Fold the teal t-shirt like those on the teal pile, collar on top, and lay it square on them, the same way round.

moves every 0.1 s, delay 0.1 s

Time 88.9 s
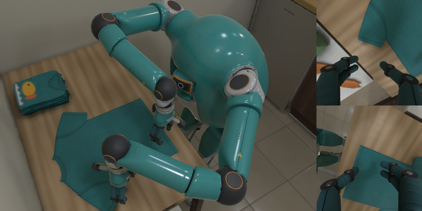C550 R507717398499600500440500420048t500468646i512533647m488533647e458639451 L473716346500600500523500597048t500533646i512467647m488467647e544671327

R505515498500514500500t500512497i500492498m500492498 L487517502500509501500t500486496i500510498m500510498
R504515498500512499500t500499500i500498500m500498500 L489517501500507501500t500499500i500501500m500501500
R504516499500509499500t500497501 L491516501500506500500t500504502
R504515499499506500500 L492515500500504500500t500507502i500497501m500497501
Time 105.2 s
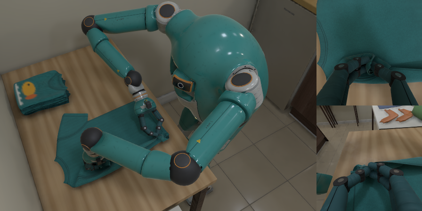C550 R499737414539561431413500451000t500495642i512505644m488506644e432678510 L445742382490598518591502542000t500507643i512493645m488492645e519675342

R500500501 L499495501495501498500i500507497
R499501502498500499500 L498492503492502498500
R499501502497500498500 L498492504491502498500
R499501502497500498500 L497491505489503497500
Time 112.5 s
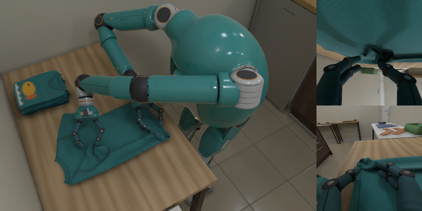C550 R497739425545537419413500451039t500472645i512528647m488527647e440691535 L434736402508564424599503513039t500529646i512473647m488473647e489671412

R490490513509500506500 L500488504510496503500i500499500m500499500
R488488513510500505500 L501488504510496503500
R488487513510499505500i500501500m500501500 L501488505510496503500
R487487514509499505500 L501486503510496503500
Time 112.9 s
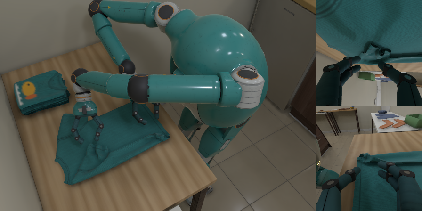C550 R492734431542551425413500451039t500471645i512528647m488528647e436674534 L434731404509575434598505519040t500529646i512472647m488472647e489664405

R487486514509499505500 L502486502510496503500
R487486512508500504500e504446490 L503487502509496502500
R488487511507500504500e506446487 L502488502508497502500
R491491508505500503500e506460488 L501491501505498502500
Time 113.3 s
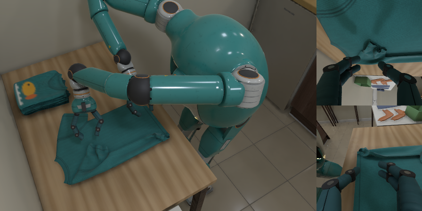C550 R487728437538563432413500451040t500471645i512528647m488528647e436651532 L435725406509584446596506526040t500529646i512472647m488472647e489657397

hold
hold
hold
R497499501502500501500 L503497494502499500500
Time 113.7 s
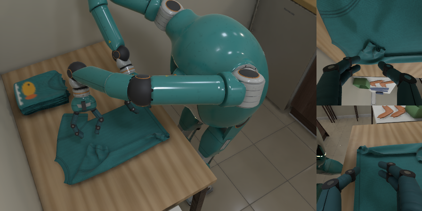C550 R485727439537566434413500451040t500471645i512528647m488528647e438641529 L435724406509586449596507527040t500529646i512472647m488472647e490655395

R495499502503501501500 L507494488504498501500
R494499502504502501500 L510493485506498502500
R492500503505503501500 L511494486507498502500
R490499503506503502500 L512492486507497502500
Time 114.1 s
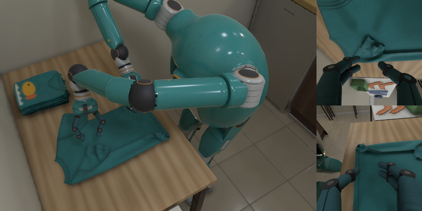C550 R483727440535569436412501452040t500471645i512528647m488528647e439637527 L438722402508588454595507529040t500529646i512472647m488472647e492651387

R489499503506503502500t500499500 L513492485507496501500
R487499503507504502500 L514492485508496502500
R486500504507504502500 L515493487509496502500
R488500503506503502500 L512494491507497502500
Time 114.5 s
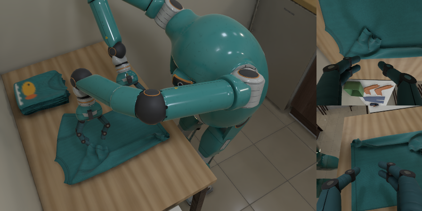C550 R477727441529576442409503458041t500470645i512528647m488528647e442628523 L444719395507594466593506535040t500529646i512472647m488472647e497647373

R491500502504502501500e505489494 L508495494505498501500
R493499502503502501500e503495499 L506496496504499501500
R492499502503502501500e503496502 L506497496504498501500
R492499502504502501500e502497502 L507497496504498501500
